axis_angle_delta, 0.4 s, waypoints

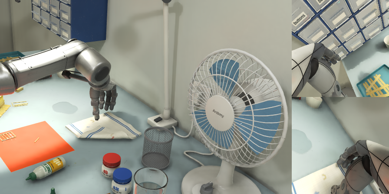R 726 -485 46, 2 2 -100, 79 61 2, 53, tips 13 16 134, 25 85 135, 6 86 135, -11 87 131. L 647 189 271, 0 0 -100, -100 0 0, 104, tips 9 10 133, 25 -112 135, 7 -113 135, -11 -113 131. Camera 175 -1361 618, 58 68 -44, 79 -61 9

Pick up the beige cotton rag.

right position: -0.1 0.1 -1.2; rotation: -0.81 -0.04 -0.59 0.1; gripper: 4.6; thumb: 0.1 0.5 0.0; index: 0.0 -0.5 0.0; middle: 0.0 -0.5 0.0; ring: 0.0 -0.5 0.0
left position: 0.0 0.0 0.0; rotation: -0.91 -0.41 -0.08 0.1
